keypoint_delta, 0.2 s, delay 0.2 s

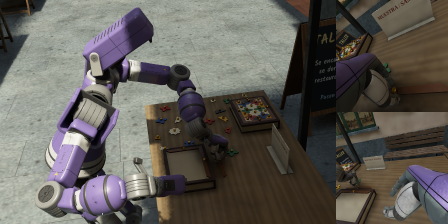R -59 923 1070, -2 71 71, 100 0 2, 15, tips 15 26 124, 15 68 125, 6 44 74, -10 40 66. L 131 1114 1438, 0 100 0, -85 0 -52, 13, tips 15 -27 124, 15 -67 126, 6 -43 74, -10 -41 66. Base. Camera 1135, -4 51 86, 100 9 0

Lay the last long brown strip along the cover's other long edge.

R500500500504500500495500500t500500500i500500500m500500500r500500500 L500501500504500502496500498t500498500i500504500m500500500r500500500 B500500500
